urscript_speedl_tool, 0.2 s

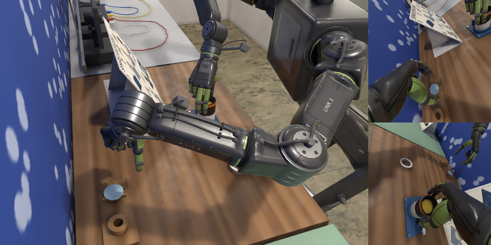R 71 571 829, 0 100 0, -36 0 -93, 75, tips 15 2 124, 24 92 125, 6 92 125, -10 40 66, -22 39 60. L -124 506 519, 0 100 0, 48 0 -88, 66, tips 15 -6 124, 24 -87 126, 7 -88 125, -10 -40 66, -21 -39 59. Base. Camera 658, 0 62 78, 100 0 0

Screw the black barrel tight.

speedl(in_tool([0.000, 0.000, 0.000, 0.00, 0.00, 0.00]), a=5) # right
rq_move(77) # right
set_thumb([-0.001, 0.038, 0.000]) # right
set_index([0.000, -0.035, 0.000]) # right
set_middle([0.000, -0.029, 0.000]) # right
set_ring([0.000, 0.000, 0.000]) # right
set_little([0.000, 0.000, 0.000]) # right
speedl(in_tool([0.000, 0.000, 0.000, 0.00, 0.00, 0.00]), a=5) # left
rq_move(79) # left
set_thumb([0.000, 0.000, 0.000]) # left
set_index([0.000, 0.000, 0.000]) # left
set_middle([0.000, 0.000, 0.000]) # left
set_ring([0.000, 0.000, 0.000]) # left
set_little([0.000, 0.000, 0.000]) # left
set_base([0.000, 0.000, 0.00])
